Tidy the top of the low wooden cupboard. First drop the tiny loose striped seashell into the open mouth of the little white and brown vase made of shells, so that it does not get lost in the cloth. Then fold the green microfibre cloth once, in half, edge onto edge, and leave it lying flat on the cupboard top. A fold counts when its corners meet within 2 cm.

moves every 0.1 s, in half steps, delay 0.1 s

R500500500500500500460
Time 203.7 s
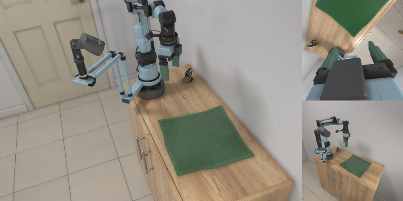C539 R504655477500600500457500410094

R503512510500500500460
R507528525500502500460
R514552545500504500500
R518572561500504500460
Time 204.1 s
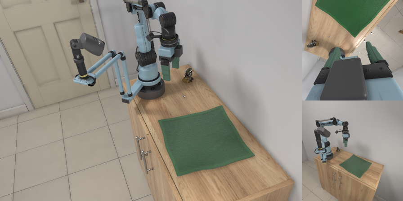C539 R505659480500600500457500410073

R522584572500506500466
R523590576
R523590576502506501500
R522590578502506501500
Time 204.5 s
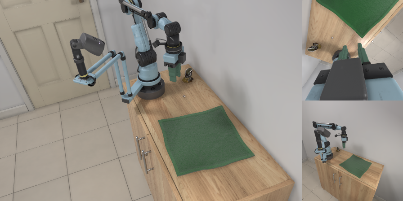C539 R509675494500600499454499411032

R523588576503506499500
R523588576501506498500
R523590576500506500500
R525590577500506500500
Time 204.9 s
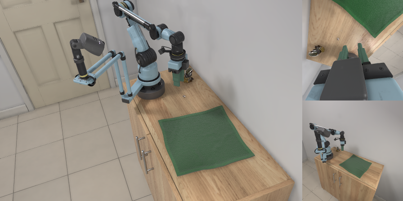C539 R513692509500600500450500413032

R523588576
R522586574503506499500
R519574564
R516556550
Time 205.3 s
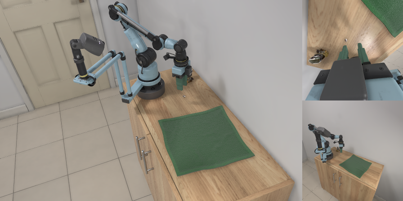C539 R518709523500600500447500415032

R509534530500502500500
R505514513
hold
R500500500
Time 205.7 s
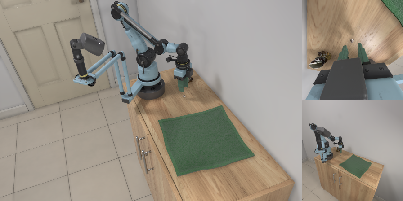C539 R519715529500600500446499416032

hold
R500504500500502500500
R503520499500508500500
R503540499500514500500
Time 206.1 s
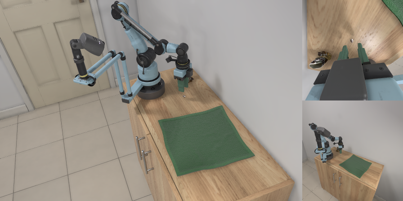C539 R519716529500600500445500416032

R503554499500518500500
R500556500500518500500
R500546500500512500500
R500532500
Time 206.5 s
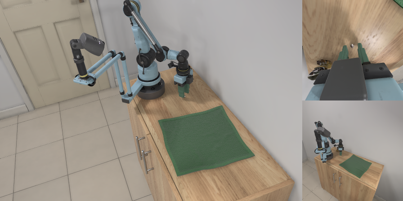C539 R520726528500600500436500423032

R500518500
hold
hold
R500500500500500500497
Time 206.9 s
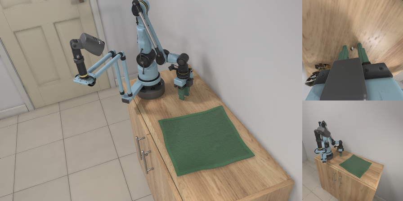C539 R520729528500600500435500424032

hold
hold
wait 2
R500498500500500500497
hold
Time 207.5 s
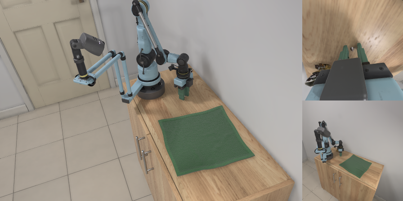C539 R520729528500600500435500424026

R500500500500500500497
hold
R500500500500500500497
hold
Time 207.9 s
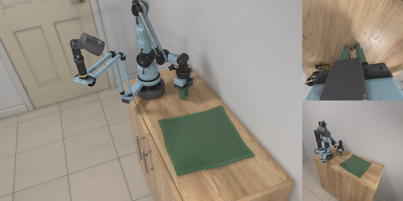C539 R520729528500600500435500424020

R500500500500500500497
hold
R500500500500500500497
hold
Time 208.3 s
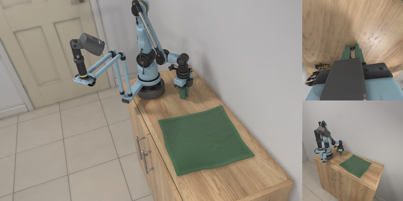C539 R520729528500600500435500424014

R500500500500500500497
hold
R500500500500500500497
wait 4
R500478504501492498500
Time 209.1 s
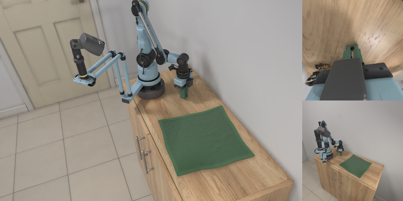C539 R520729528500600500435500424012

R503456510502486496500
R506438518502480496500
R511430522500476496500
R513428527500470496500
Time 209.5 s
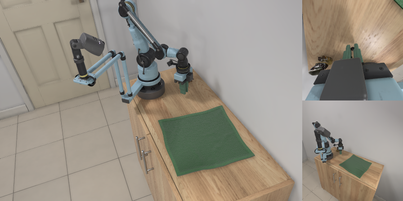C539 R521719531502600500445501417012

R520432536497456490500
R529434544496442488500
R536436556497432486500
R538440561496432488500
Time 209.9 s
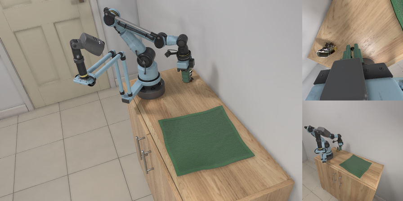C539 R525707538508600500471502404012

R533448568496432488500
R526460569495432487500
R517474574493432484500
R507488577491432485500
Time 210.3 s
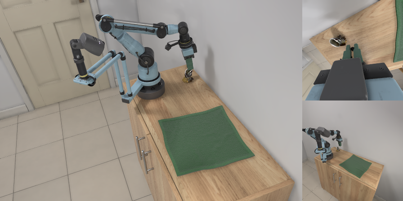C539 R530698551515599502516499401012

R500498578491436485500
R497502570490442487500
R498502558494454489500
R499502540494466493500
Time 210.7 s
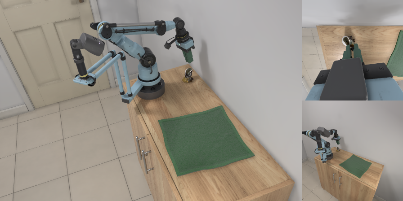C539 R530697565523597503554490416012

R500502522
hold
hold
R500520500495502496500
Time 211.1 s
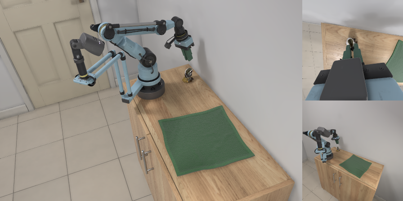C539 R530697569525597504562487423012

R500542500490502494500
R500556500486504492500
R500558500486504492500
R499548502
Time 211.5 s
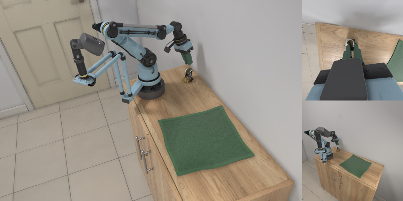C539 R530705569529596497560479423012

R500532500
R500516500
R500506500500500500515
hold
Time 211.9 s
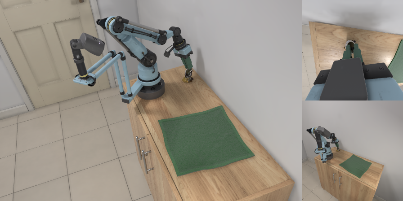C539 R530711569531595494559476423012

hold
hold
hold
hold
